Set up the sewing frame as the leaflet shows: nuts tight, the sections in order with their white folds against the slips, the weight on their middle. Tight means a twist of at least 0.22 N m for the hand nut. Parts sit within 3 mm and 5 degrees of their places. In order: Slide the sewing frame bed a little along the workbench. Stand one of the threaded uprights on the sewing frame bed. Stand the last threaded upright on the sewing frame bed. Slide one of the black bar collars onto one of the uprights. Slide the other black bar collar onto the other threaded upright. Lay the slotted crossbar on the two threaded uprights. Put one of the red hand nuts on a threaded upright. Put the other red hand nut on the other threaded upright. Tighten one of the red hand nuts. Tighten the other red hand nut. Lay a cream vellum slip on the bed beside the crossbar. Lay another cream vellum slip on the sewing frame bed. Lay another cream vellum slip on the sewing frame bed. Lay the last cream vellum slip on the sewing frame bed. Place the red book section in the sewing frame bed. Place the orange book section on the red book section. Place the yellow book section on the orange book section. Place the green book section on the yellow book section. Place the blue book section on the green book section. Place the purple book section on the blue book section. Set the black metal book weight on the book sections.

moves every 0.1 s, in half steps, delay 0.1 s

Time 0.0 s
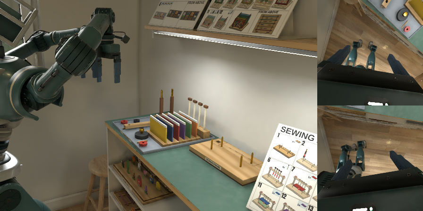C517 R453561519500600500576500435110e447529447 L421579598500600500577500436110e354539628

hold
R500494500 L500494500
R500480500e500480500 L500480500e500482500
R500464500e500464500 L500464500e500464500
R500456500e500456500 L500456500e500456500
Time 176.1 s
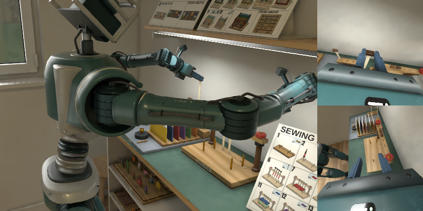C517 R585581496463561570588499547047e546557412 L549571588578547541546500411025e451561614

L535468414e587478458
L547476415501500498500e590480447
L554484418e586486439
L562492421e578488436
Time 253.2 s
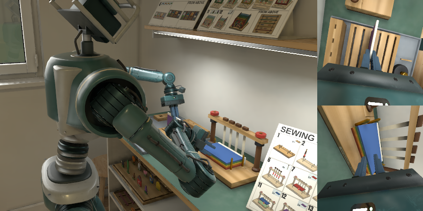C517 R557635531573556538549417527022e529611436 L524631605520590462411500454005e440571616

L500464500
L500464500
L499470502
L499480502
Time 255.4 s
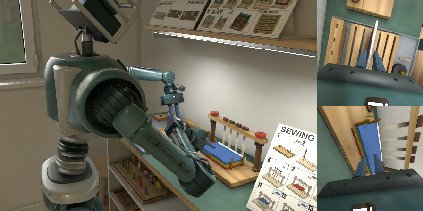C517 R557635532573556538549417527022e529611437 L524630606520590462411500454019e439571616

L500502500
L500500500500500500481
hold
hold
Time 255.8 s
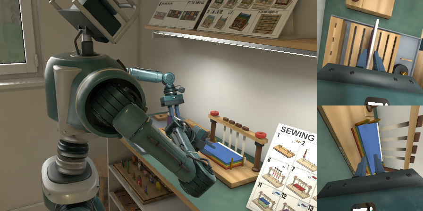C517 R557635532573556538549417527022e529611437 L524632606520590462411500454018e439571616

hold
hold
hold
L500498500
L500488500
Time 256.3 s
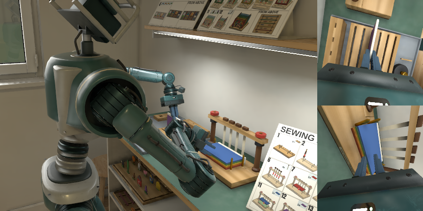C517 R557635532573556538549417527022e529611437 L524632606520590462411500454005e439571616

L500476500
L500466500e498484503
L500464500e498480503
L499466502
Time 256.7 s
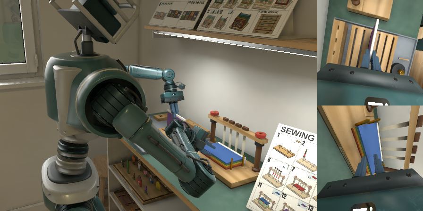C517 R557636532573556538549417527022e529611437 L524626606520590462411500453005e439570616

L499474502
L500484500
hold
hold
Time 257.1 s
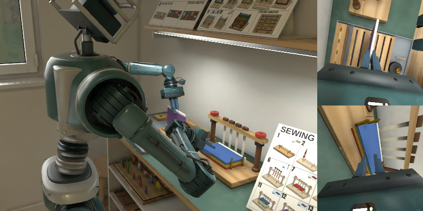C517 R557635532573556538549417527022e529611437 L524621606520590462411500454005e439567617

hold
R497494500504498495500 L500488500
R492484501508494489500e504498485 L502474497499500502500
R486472502517488478500e502498471 L506452482494496505500
R480460503523482470500 L512438464486492512500
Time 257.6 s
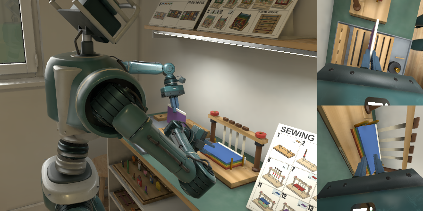C517 R556634532575552541545415526022e529611435 L524619606520590462411499453005e439567617

R476454502527478465500 L520432440477488520500
R473452502529478462500 L525440421468486526500
R470450503530476460500 L527450410464482528500
R469448502529476459500e495498464 L530456407463480529500e553498483
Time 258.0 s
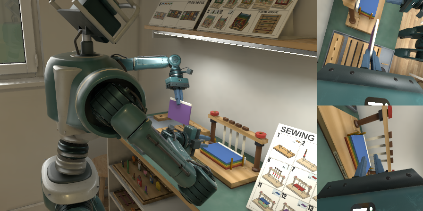C517 R551624532577523560519403513022e528611426 L528605594511585448417479448005e447564615

R467448500529478459500e497496470 L531460406462482531500e553500480
R467448500530476460500e498496476 L534460405462482531500
R467450497529476459500e500494480 L534460405462480531500
R465448496529476459500e505492486 L533460407462480531500
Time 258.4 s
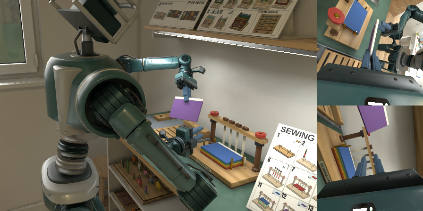C517 R544613532566486574489401491022e527611419 L535596573503568427434447448005e459565611

R465450496526478462500e509488494 L531462416464482528500
R468456496525480466500e512488504 L530468427469484524500
R477468498519486474500 L523476447477488518500
R484480498512490484500 L512486467484492511500
